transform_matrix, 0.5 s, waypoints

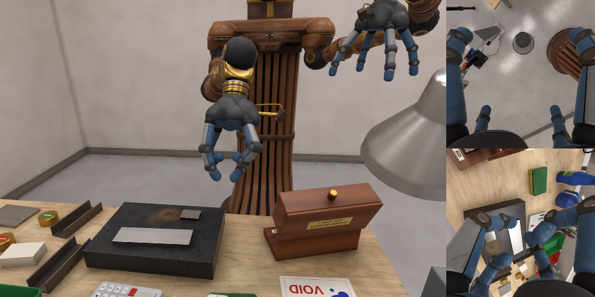R 1033 -102 209, 48 -7 -87, 56 -74 37, 26, tips 0 -23 177, 34 0 132, 0 23 179, -34 0 132. L 702 290 396, 0 0 -100, 0 -100 0, 195, tips 0 110 179, 110 0 179, 0 -110 179, -110 0 179. Camera 1555 -28 484, -92 -14 -37, -14 99 -3
right matrix: 0.669 0.563 0.485 1.033 0.672 -0.737 -0.070 -0.102 0.318 0.373 -0.872 0.209; gripper: 0.026; thumb: 0.000 -0.023 0.177; index: 0.034 0.000 0.132; middle: 0.000 0.023 0.179; ring: -0.034 0.000 0.132
left matrix: 1.000 0.000 -0.003 0.702 0.000 -1.000 -0.002 0.290 -0.003 0.002 -1.000 0.396; gripper: 0.195; thumb: 0.000 0.110 0.179; index: 0.110 0.000 0.179; middle: 0.000 -0.110 0.179; ring: -0.110 0.000 0.179

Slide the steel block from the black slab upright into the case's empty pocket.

right matrix: 0.902 0.183 0.391 1.021 0.251 -0.959 -0.131 -0.184 0.351 0.216 -0.911 0.147; gripper: 0.025; thumb: 0.000 -0.023 0.178; middle: 0.000 0.022 0.178
left matrix: 1.000 0.000 -0.002 0.702 0.000 -1.000 -0.001 0.290 -0.002 0.001 -1.000 0.396
